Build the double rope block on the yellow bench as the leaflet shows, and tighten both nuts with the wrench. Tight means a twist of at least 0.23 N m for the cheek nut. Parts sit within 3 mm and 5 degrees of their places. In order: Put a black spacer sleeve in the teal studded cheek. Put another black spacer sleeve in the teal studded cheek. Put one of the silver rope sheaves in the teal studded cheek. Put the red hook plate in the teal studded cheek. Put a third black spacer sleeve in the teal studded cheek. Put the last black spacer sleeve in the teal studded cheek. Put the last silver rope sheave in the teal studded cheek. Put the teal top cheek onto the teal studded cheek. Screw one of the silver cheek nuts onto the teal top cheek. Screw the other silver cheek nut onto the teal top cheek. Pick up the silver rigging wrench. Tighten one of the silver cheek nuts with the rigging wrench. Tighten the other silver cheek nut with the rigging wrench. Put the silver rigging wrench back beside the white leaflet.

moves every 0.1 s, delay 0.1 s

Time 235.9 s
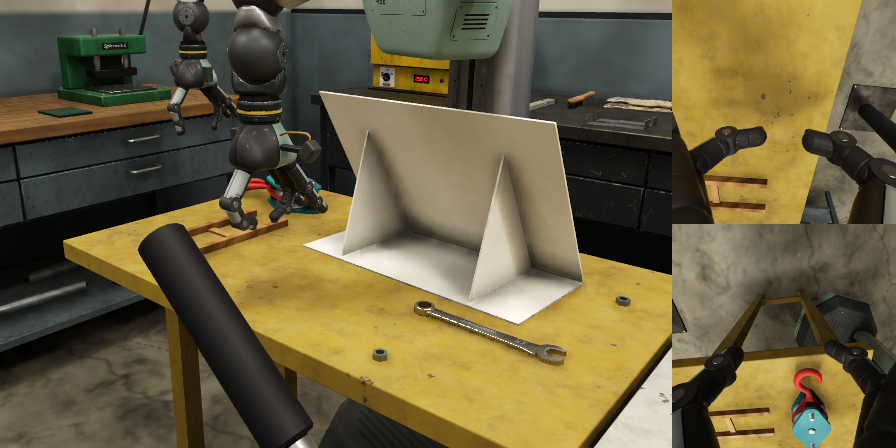C519 R423567614500600500568500573072t500454645i523603629m500544647r477602629e438466680 L477576464500600499436500423028t500524629i523401632m500478631r477399631e541469460

L533504463i500496496
L533506463499499500500
L533505464
L533506465500499500500e525512495
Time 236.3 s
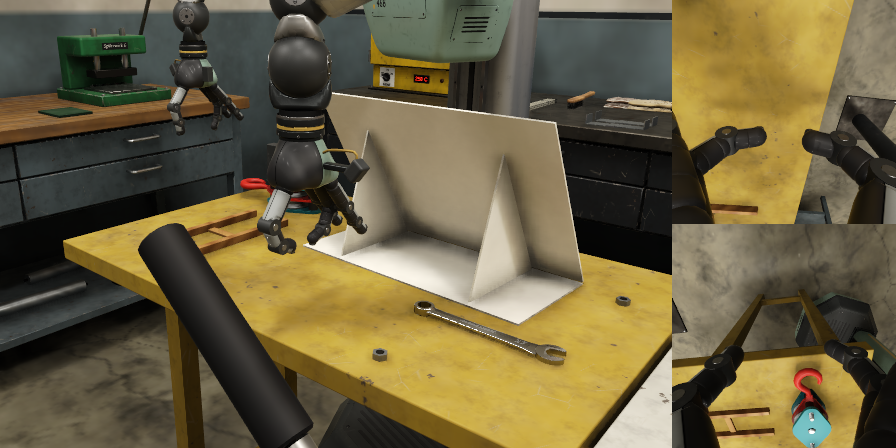C519 R423567614500600500568500573072t500454645i523603629m500544647r477602629e438467680 L492579447500600499437499422028t500524629i523401633m500478631r477399631e556472456

L532508466i500496496
L532511467
L528513471
L524515476
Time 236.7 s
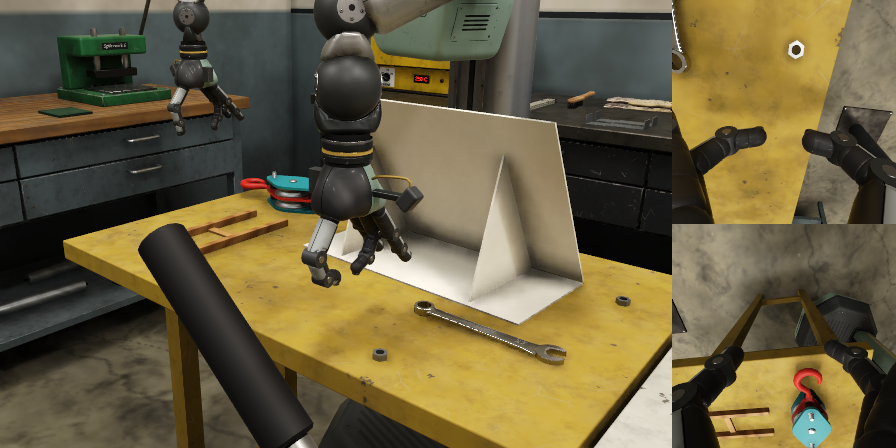C519 R423567614500600500568500573072t500454645i523603629m500544647r477602629e438466680 L505583432500600500438499422028t500524629i523402633m500478631r477399631e567476454

L520514482i500496496e506513500
L516511485
L513508489
L508504493
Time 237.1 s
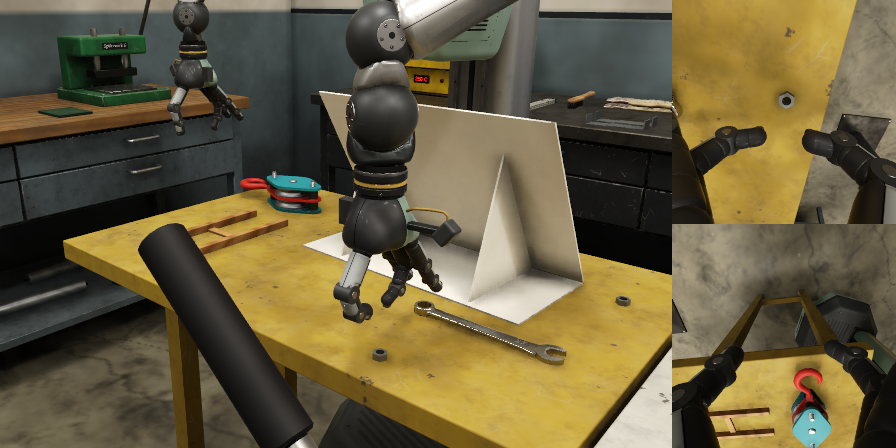C519 R423567614500600500568500573072t500454645i523603629m500544647r477602629e438466680 L513589424500600500438499422028t500524629i523402633m500478631r477399631e571481454

L505502497i500496496
hold
hold
Li500494494
hold
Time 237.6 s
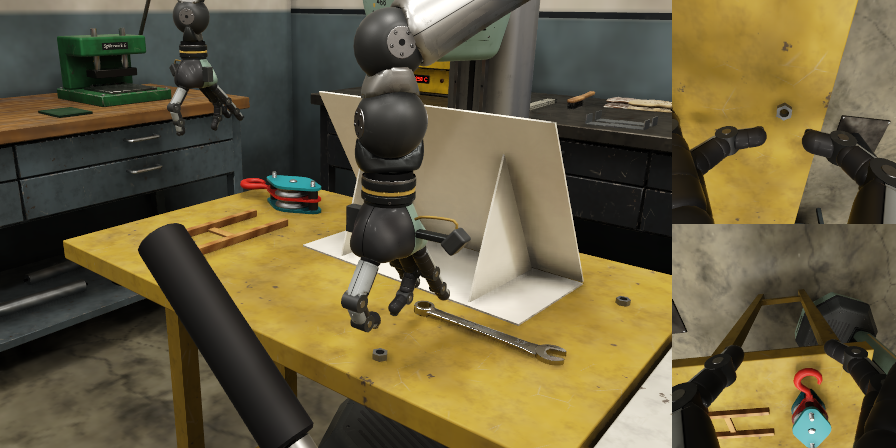C519 R423567614500600500568500573072t500454645i523603629m500544647r477602629e438466680 L515590422500600499438499422028t500524629i523402633m500478631r477399631e572481454

hold
L500498502i500496496
L499498503
hold
hold
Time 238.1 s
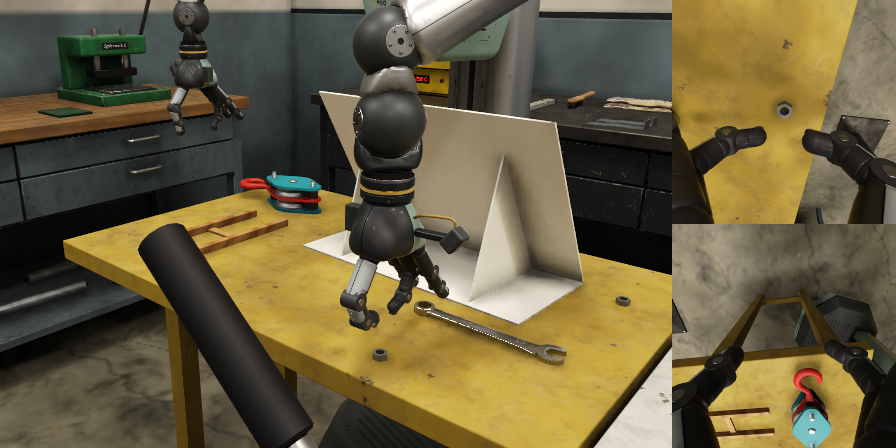C519 R423567614500600500568500573072t500454645i523603629m500544647r477602629e438466680 L514590422500600499438499422028t500524629i523401633m500478631r477399631e572481454

hold
L501502501i500496496
L500505501
L500508501
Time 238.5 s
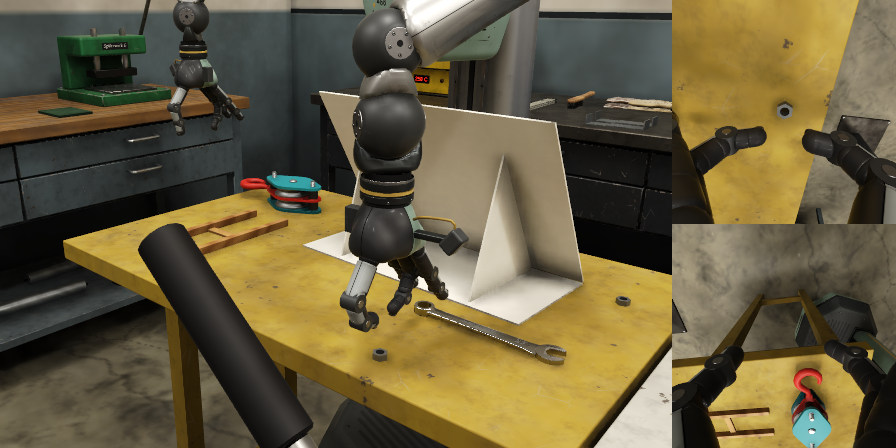C519 R423567614500600500568500573072t500454645i523603629m500544647r477602629e438466680 L515591422500600499438499422028t500524629i523402633m500478631r477399631e572482454

L500510501
L501512501500500499500i500496496
L500511501
L500510501
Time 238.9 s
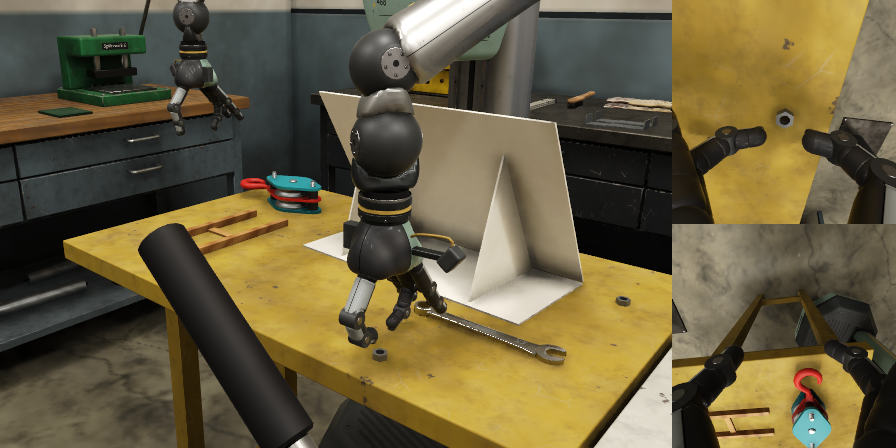C519 R423567614500600500568500573072t500454645i523603629m500544647r477602629e438466680 L514596422501600500438500422028t500524629i523402633m500478631r477399631e569484454

L501509502
L500507502i500494494
L501506501
L501505501i500496496
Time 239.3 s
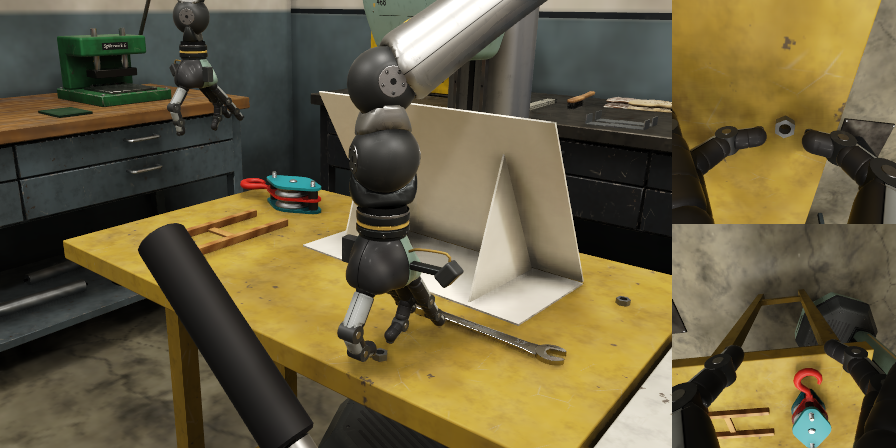C519 R423567614500600500568500573072t500454645i523603629m500544647r477602629e438466680 L514600423501600500438500422028t500524629i523402633m500478631r477399631e567486454

L501504501i500496496
L500503501
L501503501i500496496
L501501501
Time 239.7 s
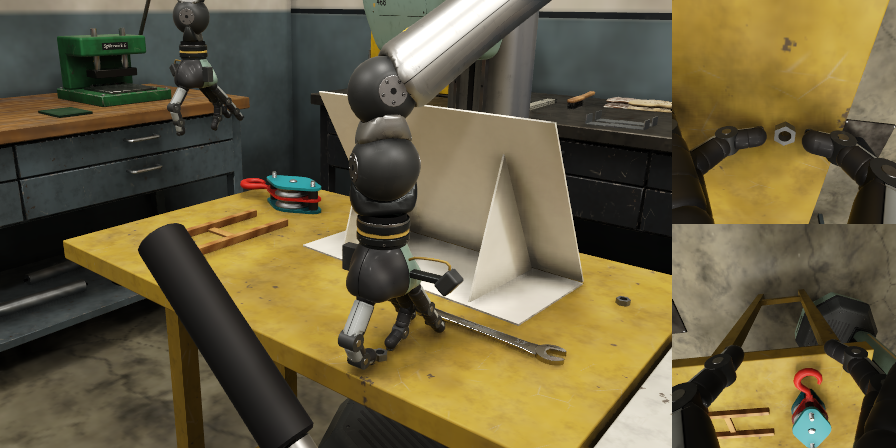C519 R423567614500600500568500573072t500454645i523603629m500544647r477602629e438466680 L514603423501600499438500422028t500524629i523402633m500478631r477399631e567487454

Li500498498
Li500497497
Li500496497
hold
L500500501i500495496
Li500495495
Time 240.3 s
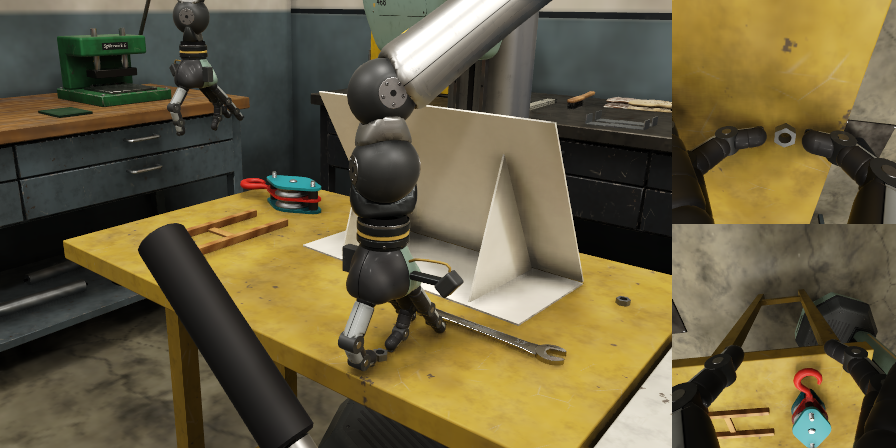C519 R423567614500600500568500573072t500454645i523603629m500544647r477602629e438466680 L514603423501600500438500422028t500524629i523400632m500478631r477399631e566487454

L500499501i500497497
Li500499499
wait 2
Lt500496500m500503500
Lt500495500m500505500
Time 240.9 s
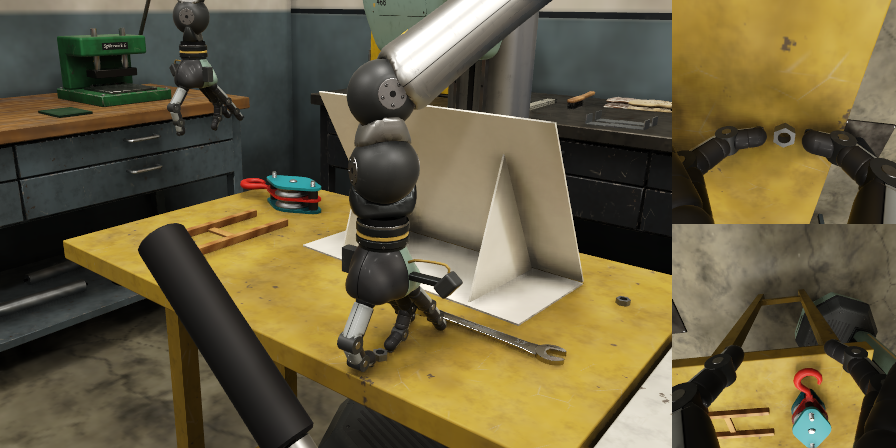C519 R423567614500600500568500573072t500454645i523603629m500544647r477602629e438466680 L514603423501600499438500422028t500524629i523397629m500478631r477399631e566487454

hold
Lt500496500m500505500
Lm500505500
Lt500497500m500505500
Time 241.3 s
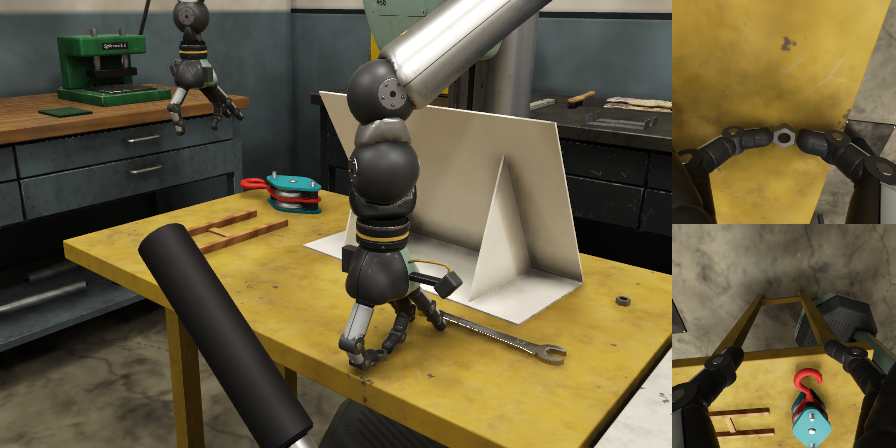C519 R423567614500600500568500573072t500454645i523603629m500544647r477602629e438466680 L514603423501600499438500422018t500519629i523397629m500484631r477399631e566487454

Lt500497500m500505500
Lt500501500m500501500r500499499
Lt500499499i500503502m500503498r500500499
Lt500498498i500506505m500505497r500504503
Lt500496498i500506505m500506497r500505504
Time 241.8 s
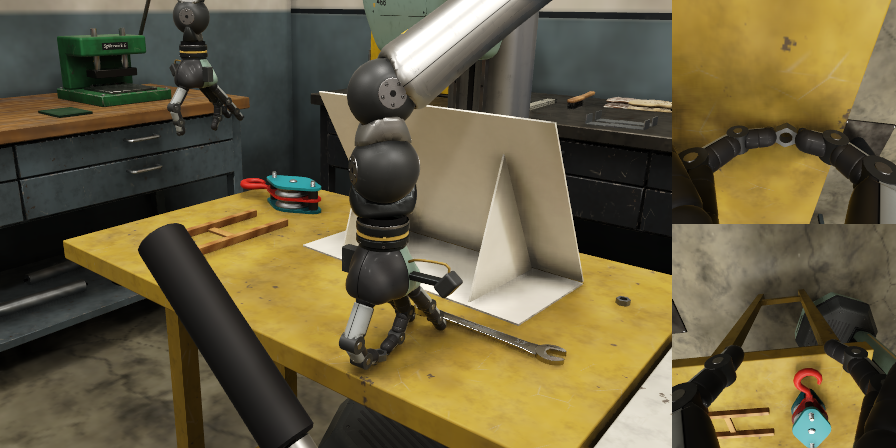C519 R423567614500600500568500573072t500454645i523603629m500544647r477602629e438466680 L514603423501600499438500422014t500519629i523398629m500486631r477400631e566487454

Li500506505r500506505
Li500506505
Li500506505r500505504
Li500507505
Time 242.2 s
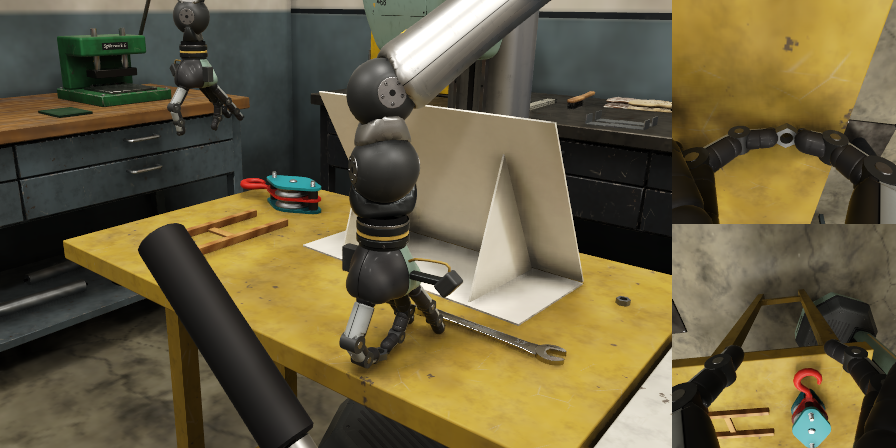C519 R423567614500600500568500573072t500454645i523603629m500544647r477602629e438466680 L514603423501600500438501422013t500518629i523403634m500488630r477403634e566487454

hold
L500499499i500505503r500505504
L500498499i500506504
L500496500i500507504
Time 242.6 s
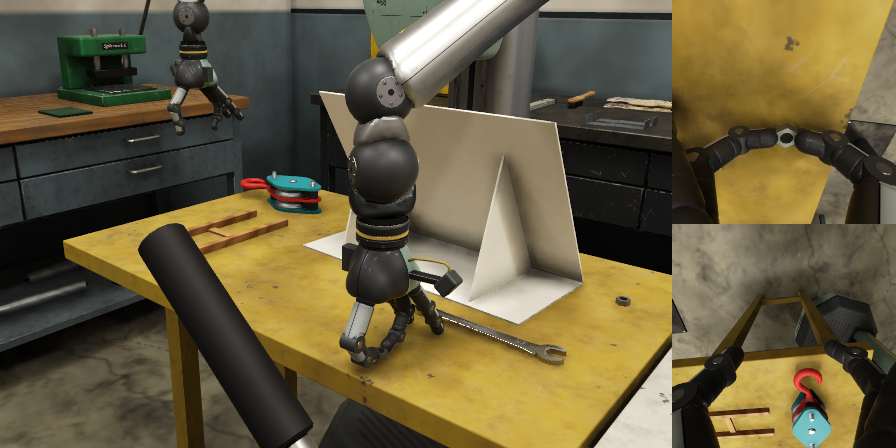C519 R423567614500600500568500573072t500454645i523603629m500544647r477602629e438466680 L514603423502600501438501422013t500518629i523406636m500487630r477405635e565487454

L501495500
L501494500i500507504
L501494501i500507504
hold
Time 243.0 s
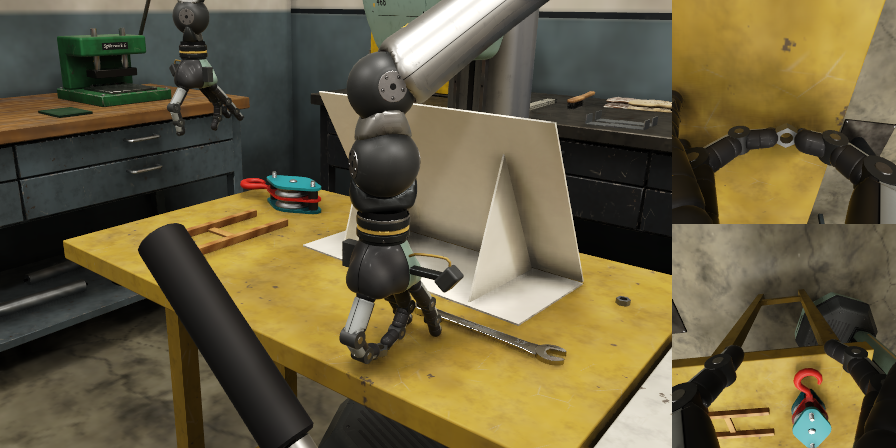C519 R423567614500600500568500573072t500454645i523603629m500544647r477602629e438466680 L514601422501600500438500422013t500518629i523412640m500487630r477408638e567486454

hold
hold
L501497501
L501495500
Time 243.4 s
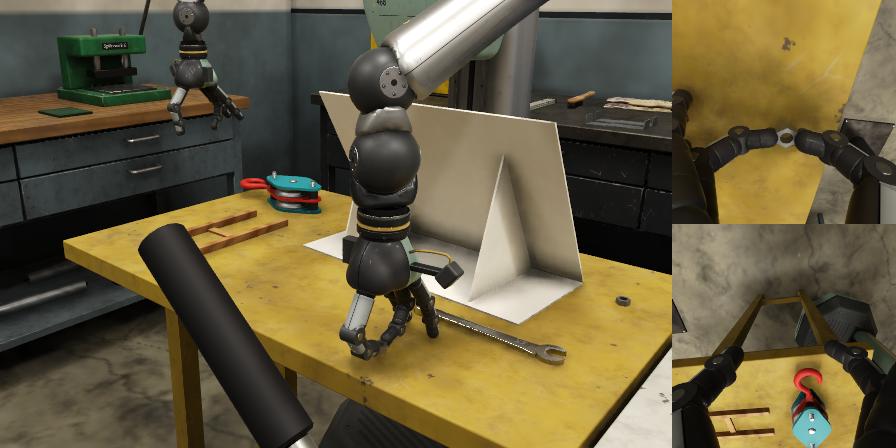C519 R423567614500600500568500573072t500454645i523603629m500544647r477602629e438466680 L514600423501600499438500422013t500518629i523417643m500487630r477408638e567486454

L500492500
L500491501
L500490502500500501500
L501490502
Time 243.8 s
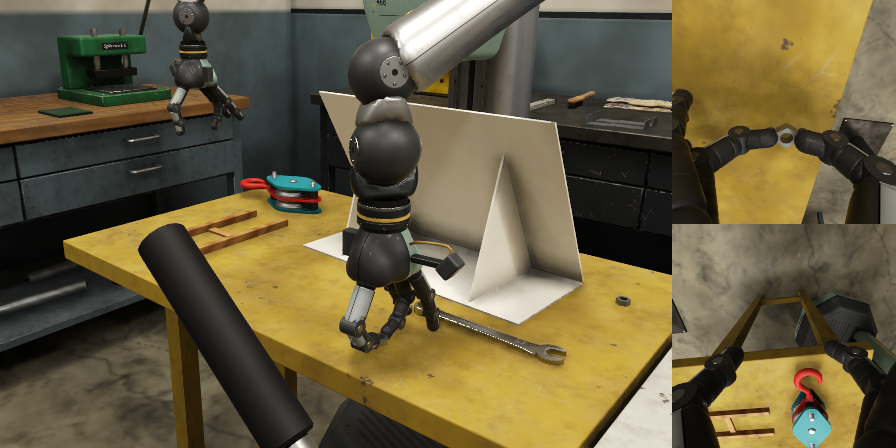C519 R423567614500600500568500573072t500454645i523603629m500544647r477602629e438466680 L514597422500600499438500422013t500518629i523417643m500487630r477408638e568485454

L501490501
L500490501
L500492501
L501494501
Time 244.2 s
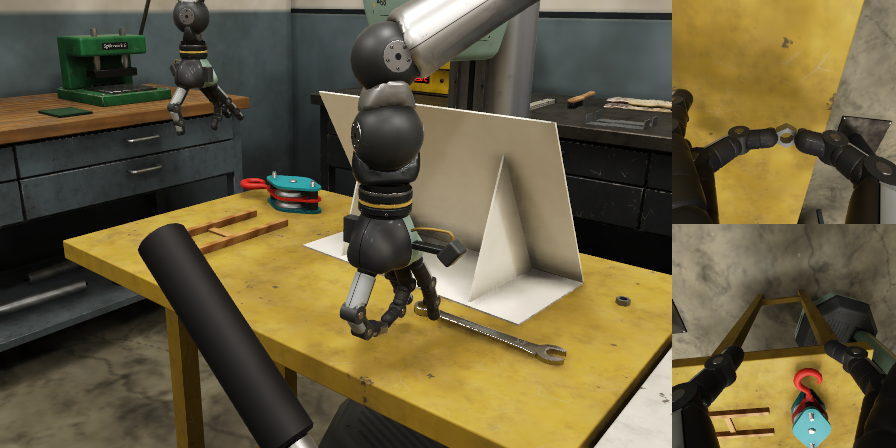C519 R423567614500600500568500573072t500454645i523603629m500544647r477602629e438466680 L514593422500600499438499422013t500518629i523417643m500487630r477408638e570483454

hold
hold
hold
L497496504
L494493508
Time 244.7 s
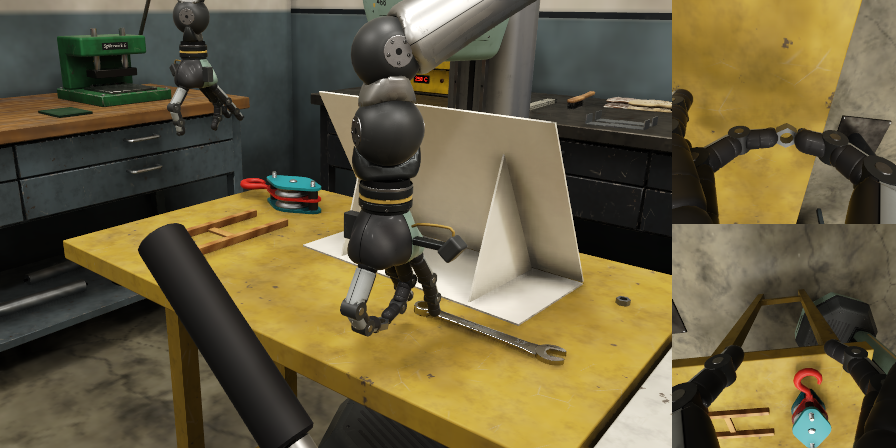C519 R423567614500600500568500573072t500454645i523603629m500544647r477602629e438466680 L514592422500600500438500422013t500518629i523417643m500487630r477408638e571483454

L491490512
L489488515
L486485518e492492500
L482482522500501500500
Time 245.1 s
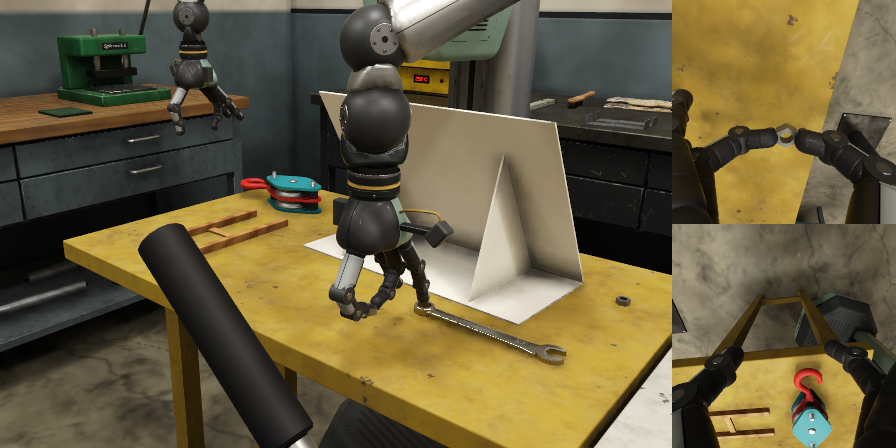C519 R423567614500600500568500573072t500454645i523603629m500544647r477602629e438466680 L510589427500600499438499422013t500518629i523417643m500487630r477408638e570482454

L479482527m500504499
L474482532
L473485533
L473489533
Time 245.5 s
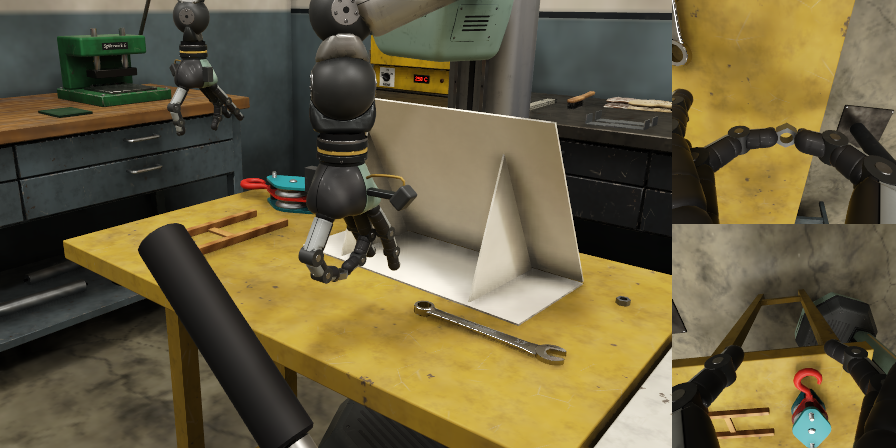C519 R423567614500600500568500573072t500454645i523603629m500544647r477602629e438466680 L501582438500600499437499422013t500518629i523417643m500487631r477408638e566478454

L473493533
L472494534500501501500e474495504
L472496534
L471496533
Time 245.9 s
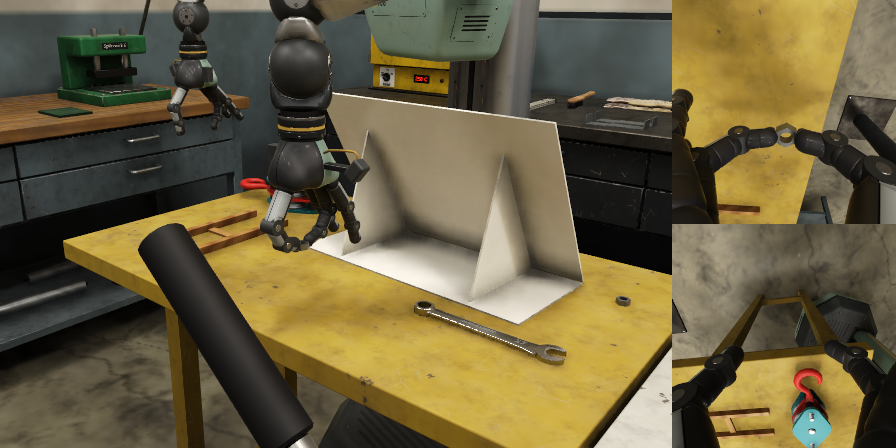C519 R423567614500600500568500573072t500454645i523603629m500544647r477602629e438466680 L488578452499600499437499423013t500518629i523417643m500487631r477408638e557477455

L472496533
L471495533499500501500
L472496533
L473496533
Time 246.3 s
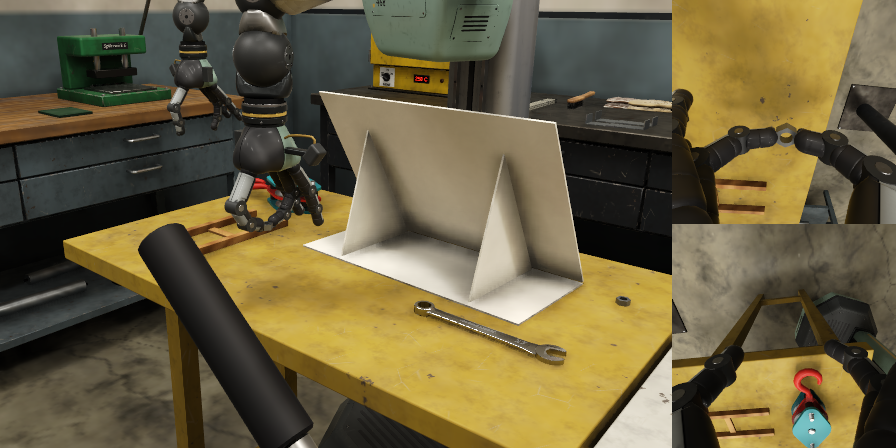C519 R423567614500600500568500573072t500454645i523603629m500544647r477602629e438466680 L475577467499600498437498423013t500518629i523417643m500487631r477408638e543476459

L472496533500501500500e465497516
L471496533500501501500
L471496534
L471496534
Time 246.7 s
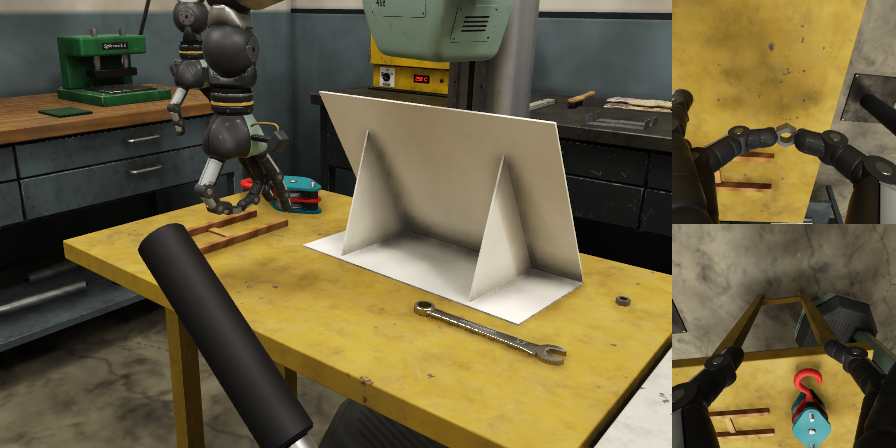C519 R423567614500600500568500573072t500454645i523603629m500544647r477602629e438467680 L462575481498600498436497423013t500518629i523417643m500487631r477408638e529475465

L470496534m500505498e463492527
L470495533499501501500
L470494532
L473496532
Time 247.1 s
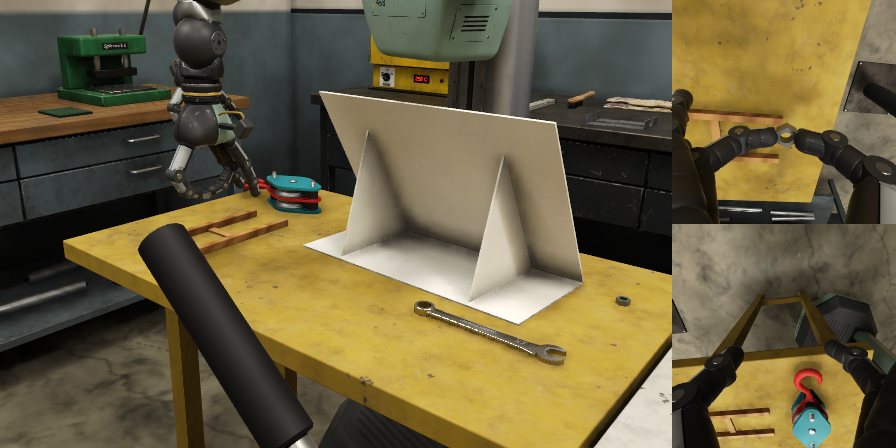C519 R423567614500600500568500573072t500454645i523603629m500544647r477602629e438466680 L448574496498600497436496424012t500518629i523417643m500487631r477408638e515473476

L478497535500499501500
L486497538499498501500
L495497541499497501500e481494525
L504497542499495501500e486489521
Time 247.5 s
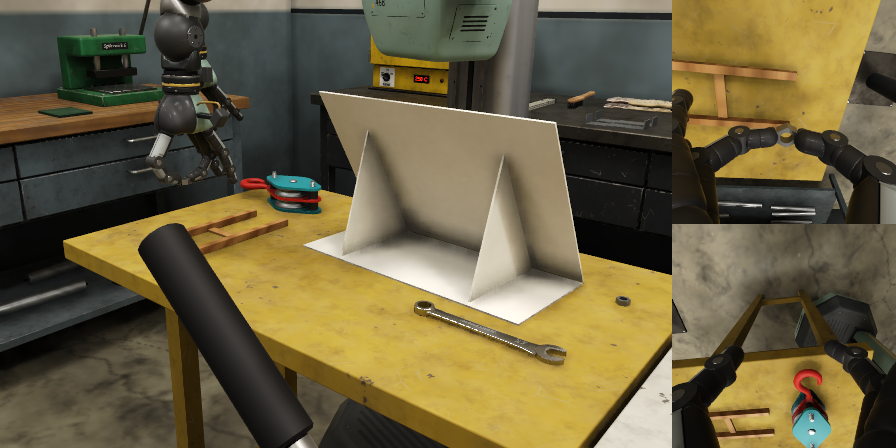C519 R423567614500600500568500573072t500454645i523603629m500544647r477602629e438467680 L438573512497600496437496423012t500518629i523417643m500487631r477408638e504474487

L517498539499493501500
L526499536500493500500e496494507
L530499533500493500500e497491506
L531500532499492500500
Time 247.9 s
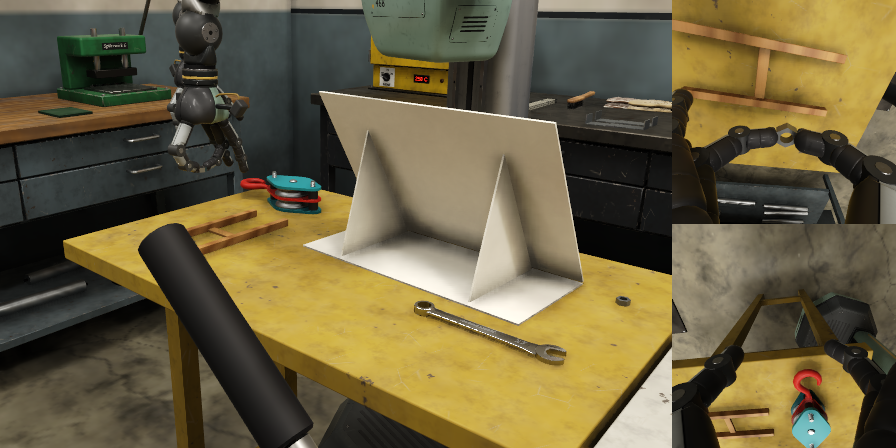C519 R423567614500600500568500573072t500454645i523603629m500544647r477602629e438467680 L443572530497600495444494417012t500518629i523417643m500487631r477408638e500470492

L531501532499492500500e495500507
L531500534500492500500e493492513
L532501533500492500500
L532502531499492500500e492501514
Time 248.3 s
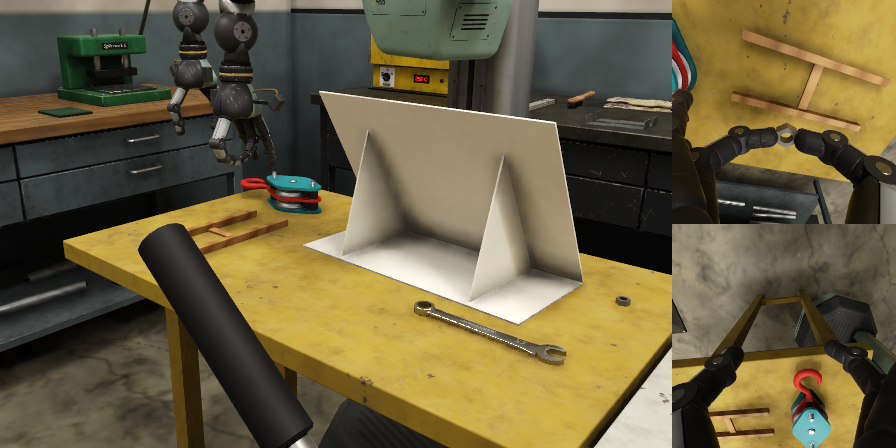C519 R423567614500600500568500573072t500454645i523603629m500544647r477602629e438466680 L457572544497600493455493411012t500518629i523417643m500488631r477408638e498467496

L533503529499491500500e491497517
L534503528500489500500e491493520
L535505525500487500500
L536506523500486499500
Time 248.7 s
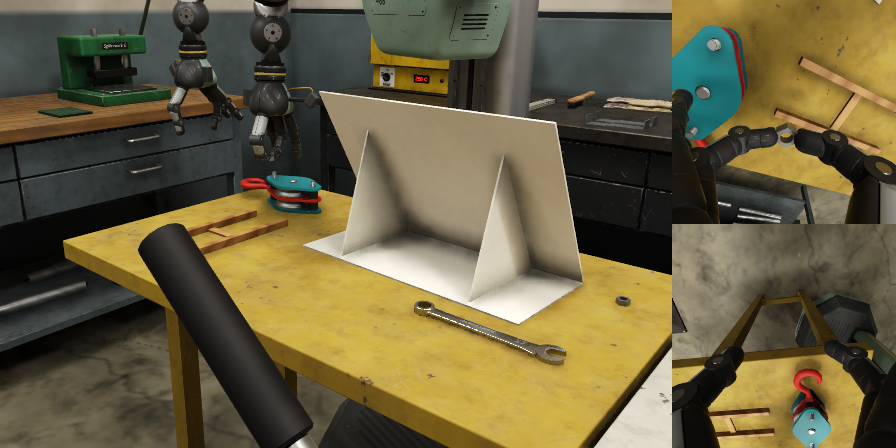C519 R423567614500600500568500573072t500454645i523603629m500544647r477602629e438466680 L470574558498600492468491406012t500518629i523417643m500488631r477408638e494466503

L532506517500486499500
L526507511500487500500
L522508508500490500500
L517508506501492500500e498507505
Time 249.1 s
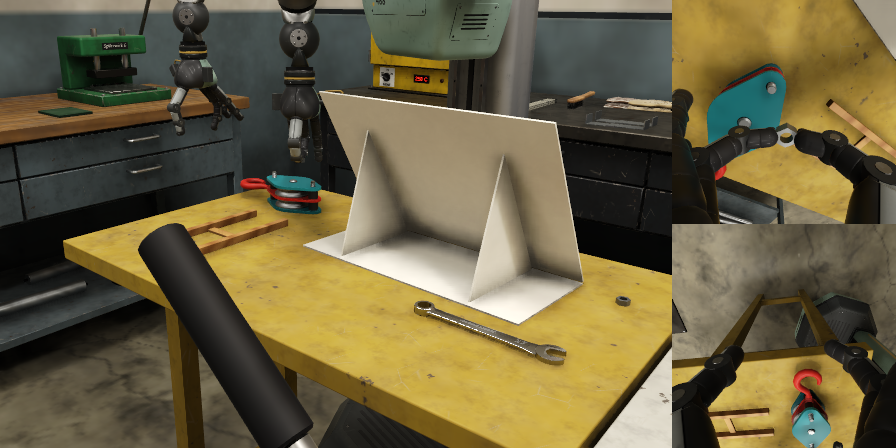C519 R423567614500600500568500573072t500454645i523603629m500544647r477602629e438466680 L484577566500600491488491401012t500518629i523417643m500488631r477408638e492470508

L511508504501495499500
L505508502500498499500
L502505500500499500500
hold
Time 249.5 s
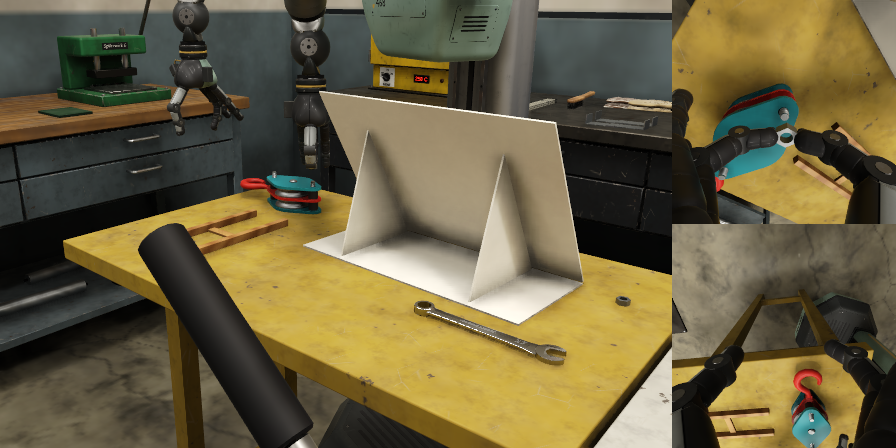C519 R423567614500600500568500573072t500454645i523603629m500544647r477602629e438467680 L489581568502600491496491400012t500518629i523417643m500488631r477408638e491473510

hold
hold
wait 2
L502500499
hold
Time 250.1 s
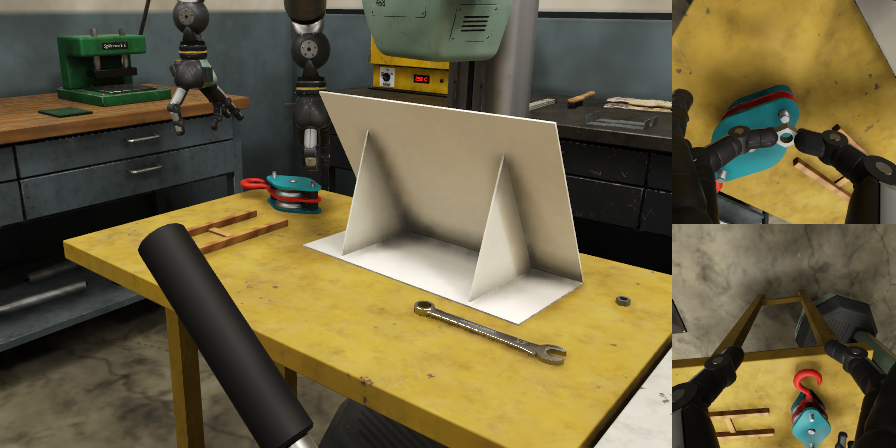C519 R423567614500600500568500573072t500454645i523603629m500544647r477602629e438467680 L489581568501600492497492400012t500518629i523417643m500488631r477408638e491474510

hold
L501499499
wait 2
L501501500
L502503500
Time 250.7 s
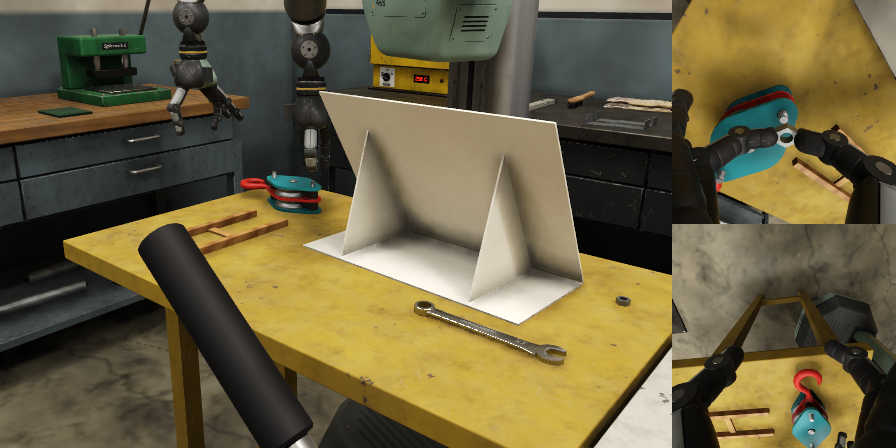C519 R423567614500600500568500573072t500454645i523603629m500544647r477602629e438467680 L489582567501600492497492400012t500518629i523417643m500488631r477408638e491474509

L502505500499500501500
L501506499
L501505499
L502505500m500506497
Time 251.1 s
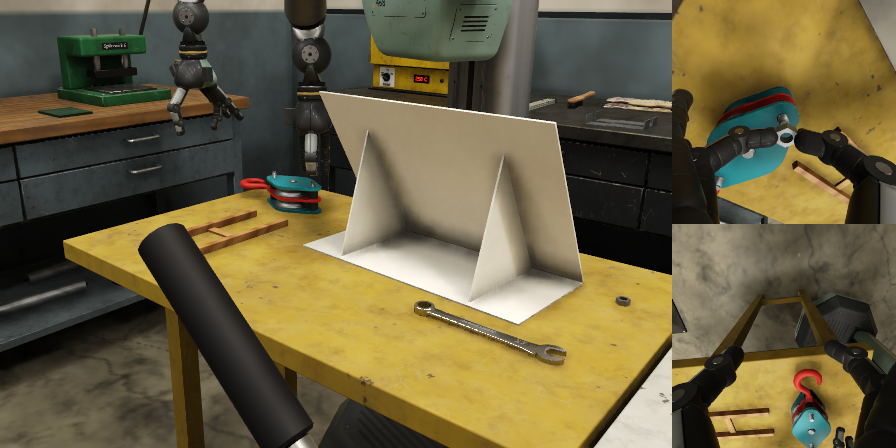C519 R423567614500600500568500573072t500454645i523603629m500544647r477602629e438467680 L489584567501600491497491400012t500518629i523417643m500488631r477408638e490475510

L502504500
L502502499
hold
hold
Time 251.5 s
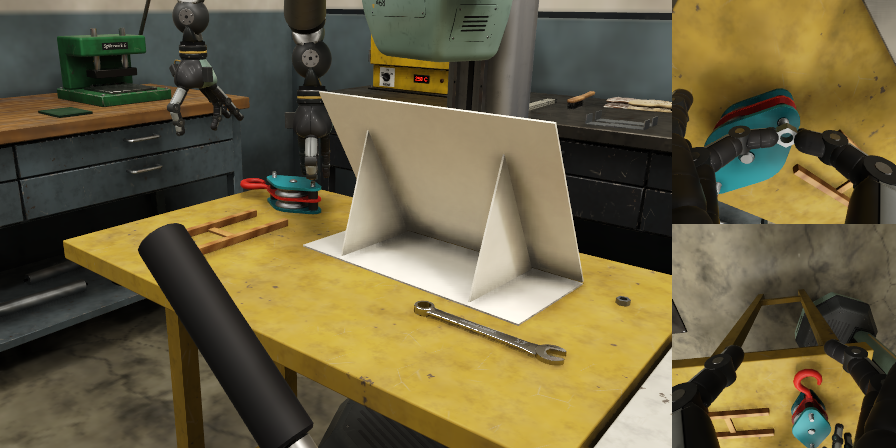C519 R423567614500600500568500573072t500454645i523603629m500544647r477602629e438467680 L489586567501600491497491400012t500518629i523417643m500488631r477408638e490477511

hold
L502500500
L502501500
L501501500499500501500
L501501500
L501501500
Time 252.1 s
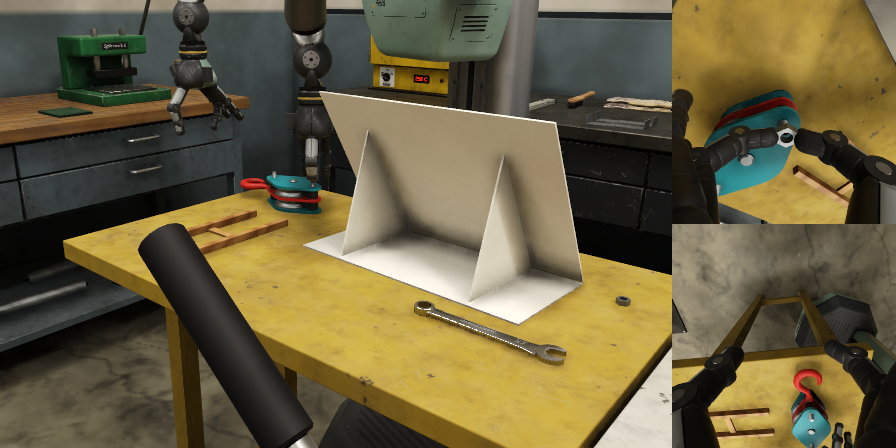C519 R423567614500600500568500573072t500454645i523603629m500544647r477602629e438467680 L489586567500600490497490401012t500518629i523417643m500488631r477408638e490477511

L501501500
L502501500
hold
L502500500
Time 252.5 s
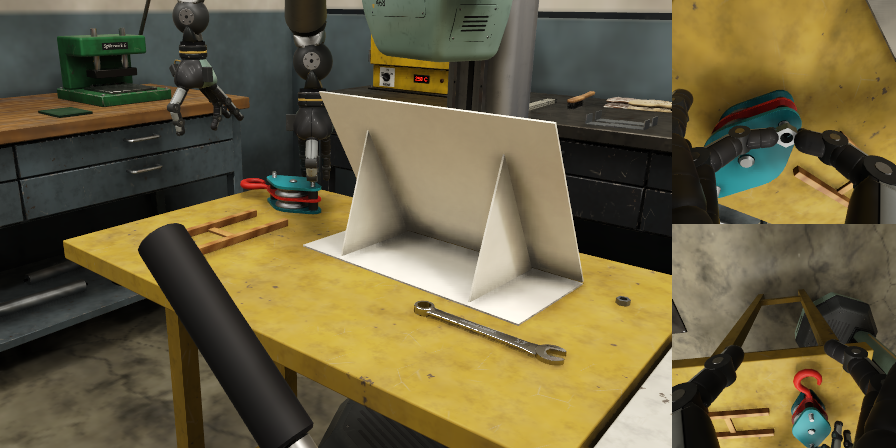C519 R423567614500600500568500573072t500454645i523603629m500544647r477602629e438467680 L489587567500599490497490401012t500518629i523417643m500488631r477408638e490478512

hold
hold
L501500500
hold
